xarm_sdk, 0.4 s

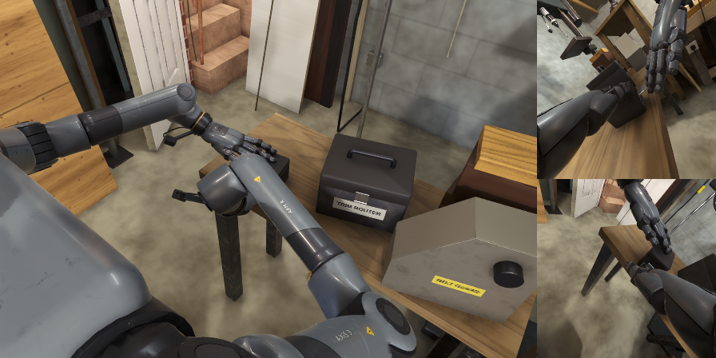R 445 97 26, -16 -6 -98, 93 33 -17, 27, tips 58 103 74, 33 140 100, 6 153 102, -22 144 97. L 604 220 28, 11 -30 -95, -32 89 -32, 28, tips 58 -103 74, 33 -143 97, 6 -152 103, -22 -144 97. Camera 58 -298 746, 56 43 -71, 62 -79 1
right.set_servo_cartesian([444.8, 96.6, 25.9, -170.0, 0.3, 109.7])
right.set_gripper_position(241)
right.move_thumb(58.1, 102.9, 74.2)
right.move_index(33.0, 140.0, 100.1)
right.move_middle(5.6, 153.1, 101.6)
right.move_ring(-21.9, 144.2, 96.7)
left.set_servo_cartesian([603.7, 219.7, 27.9, -161.2, 0.2, -160.2])
left.set_gripper_position(248)
left.move_thumb(58.1, -102.9, 74.2)
left.move_index(33.3, -142.8, 96.7)
left.move_middle(5.6, -151.9, 103.0)
left.move_ring(-21.8, -143.8, 96.9)

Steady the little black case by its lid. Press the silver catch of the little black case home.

right.set_servo_cartesian([457.6, 99.9, 49.4, -170.2, 0.3, 109.7])
right.set_gripper_position(247)
right.move_thumb(58.9, 102.8, 74.2)
right.move_index(33.5, 142.6, 96.7)
right.move_middle(5.6, 153.1, 100.8)
right.move_ring(-21.6, 144.0, 96.8)
left.set_servo_cartesian([602.2, 219.7, 15.7, -162.0, -0.1, -160.2])
left.set_gripper_position(240)
left.move_thumb(59.0, -102.8, 74.2)
left.move_index(33.4, -142.2, 96.2)
left.move_middle(5.6, -151.4, 102.9)
left.move_ring(-21.6, -143.6, 97.0)
